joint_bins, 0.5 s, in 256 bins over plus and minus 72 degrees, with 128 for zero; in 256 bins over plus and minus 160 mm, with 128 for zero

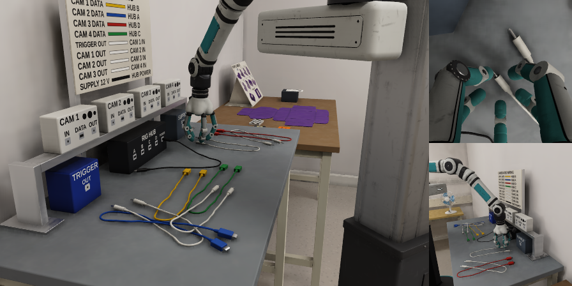R joints -6 82 56 2 39 157, 724 79 31, 5 2 -100, -88 -47 -5, 44, tips 0 -30 147, 29 -9 147, 18 25 146, -18 25 146, -29 -10 147. Torso joints 930. Base. Camera -470 647 401, 85 -45 -29, -47 -88 0

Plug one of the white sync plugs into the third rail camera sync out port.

128 131 126 128 127 128 54 128 130 127 126 128 127 127 127 127 128 128 127 130 128 127 128 128 128 128
